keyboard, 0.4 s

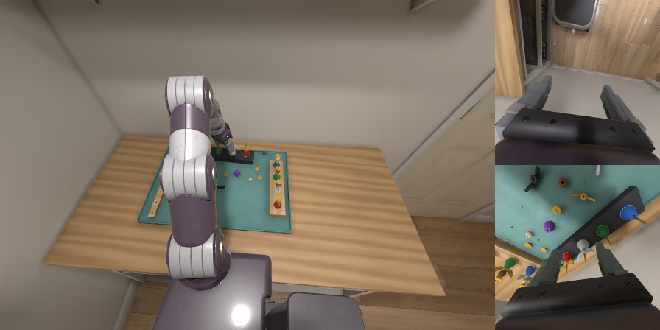R -100 650 609, 14 98 16, -76 0 65, 67. L -468 517 -132, 0 100 0, -7 0 -100, 94. Base. Head -86 52. Camera 1592, 0 79 61, 100 0 0

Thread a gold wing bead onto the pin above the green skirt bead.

R> a38 f10 s15 e14 x3
